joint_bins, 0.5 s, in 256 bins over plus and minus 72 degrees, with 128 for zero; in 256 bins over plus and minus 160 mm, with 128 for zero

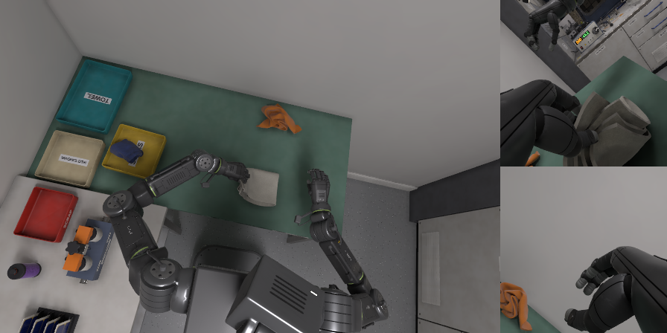R joints -5 46 -20 139 -15 -45 57, 476 -185 251, 69 14 -71, 70 9 71, 26, tips 13 20 104, 18 59 105, 4 59 105, -11 59 102, -23 61 92. L joints 44 43 -62 99 104 -49 -58, 452 53 134, -2 -35 -94, -5 94 -35, 3, tips 14 -33 104, 19 -50 106, 3 -48 105, -11 -44 102, -24 -44 92. Torso joints 800. Base. Camera 156 92 1213, 31 -6 -95, 15 -98 11

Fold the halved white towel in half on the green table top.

128 128 128 128 128 128 128 83 128 128 128 128 128 128 128 128 128 128 128 128 128 128 128 141 124 124 136 113 128 160 0 128 128 128 128 129 127 128 128 128 128 128 128 129 129 128 128 128 128 128
